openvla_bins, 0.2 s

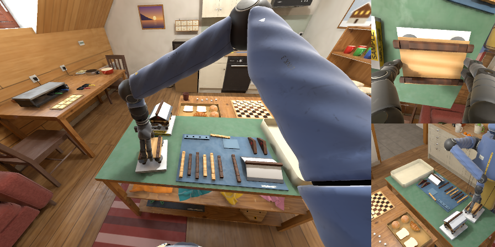R -204 131 716, 2 76 65, 7 64 -76, 144, tips 0 -85 177, 15 82 179, -15 82 179. Base. Camera 1480, -2 -76 -65

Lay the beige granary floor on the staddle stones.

128 132 130 128 126 127 217 128 128 128 128 128 128 128 128 128 128 128 128
